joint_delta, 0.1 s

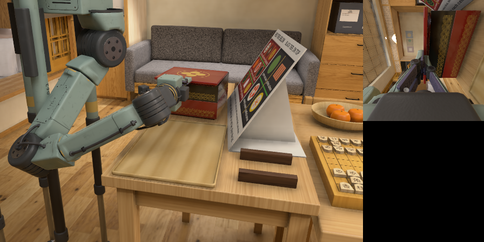R joints 119 46 -88 135 141 -81 31, 473 3 889, 8 100 -1, 0 -1 -100, 0. Torso joints 558. Base. Camera 660 -908 1133, -19 91 -37, 98 21 2

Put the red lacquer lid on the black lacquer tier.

R500498495507494507503500 B500500500
